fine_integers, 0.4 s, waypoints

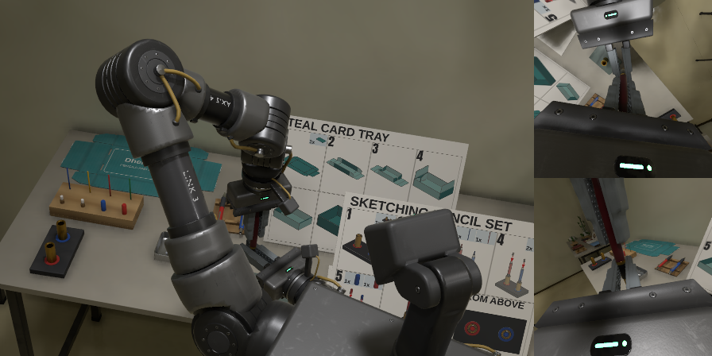R 369 375 923, 31 95 0, 95 -31 -1, 10. L 366 364 978, 0 1 -100, -75 66 1, 13. Base. Camera -545 -5 1950, 71 28 -65, 43 -90 9
36904,37527,92324,-14466,-10312,-14318,984,36610,36417,97805,12997,-28597,-124,1317,0,0,0

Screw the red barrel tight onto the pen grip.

36878,37540,92344,-14461,-10315,-14319,636,36625,36357,97788,3966,-31190,-125,1040,-1,0,0
